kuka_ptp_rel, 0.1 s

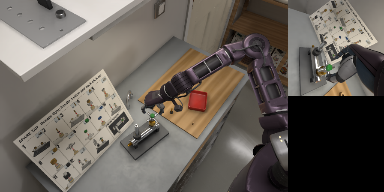R joints 124 38 -123 113 -96 42 -134, 501 -57 175, 0 0 -100, 83 56 0, 34, tips 13 8 104, 13 72 105, 5 37 62, -8 34 55, -18 33 49. Torso joints 693. Base. Camera 193 365 965, 39 -47 -79, -78 -63 -1

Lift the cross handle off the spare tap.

PTP_REL {A1 -0.77, A2 -0.04, A3 -0.27, A4 0.31, A5 -1.60, A6 -0.38, A7 1.14}
GRIP(22.3)
